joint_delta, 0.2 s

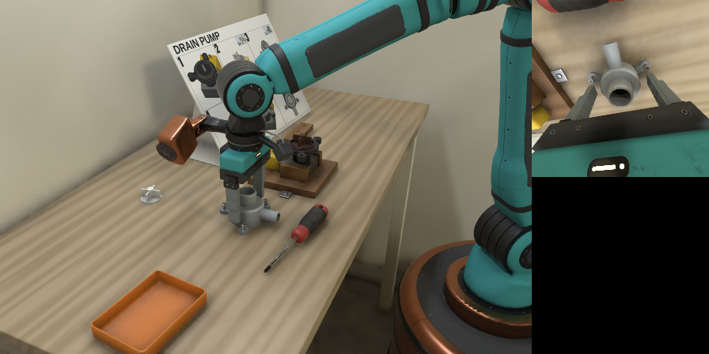R joints -22 7 106 0 68 40, 654 244 34, 0 0 -100, 31 95 0, 88. Camera 508 1040 526, 12 -87 -48, -99 -13 0

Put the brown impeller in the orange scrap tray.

hold
